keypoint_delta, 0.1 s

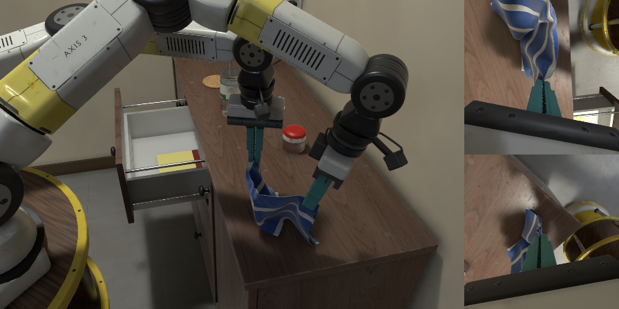R 148 523 561, -25 96 11, -42 -1 -91, 2. L 50 539 721, 2 100 8, -99 0 15, 3. Camera 884, 0 60 80, 100 0 0

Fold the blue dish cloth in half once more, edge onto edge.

R502485494503502495506502503 L487480503502500485493500491
